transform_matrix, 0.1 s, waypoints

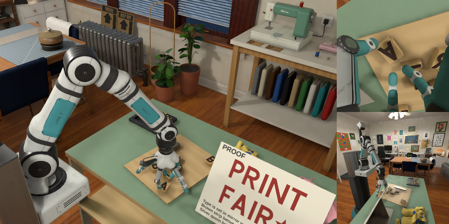R 452 -225 68, 0 0 -100, 98 19 0, 54, tips 0 -52 147, 112 -36 129, 15 21 147, -15 21 147, -110 -36 130. Base. Camera -299 -827 1044, 65 52 -56, 63 -78 1
matrix: -0.190 0.982 0.002 0.452 0.982 0.190 -0.001 -0.225 -0.001 0.002 -1.000 0.068; gripper: 0.054; thumb: 0.000 -0.052 0.147; index: 0.112 -0.036 0.129; middle: 0.015 0.021 0.147; ring: -0.015 0.021 0.147; little: -0.110 -0.036 0.130
base: 0.000 0.000 0.000

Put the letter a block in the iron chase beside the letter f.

matrix: -0.190 0.982 0.001 0.452 0.982 0.190 -0.002 -0.225 -0.002 0.001 -1.000 0.053; index: 0.111 -0.036 0.130; middle: 0.014 0.022 0.147; little: -0.112 -0.036 0.129
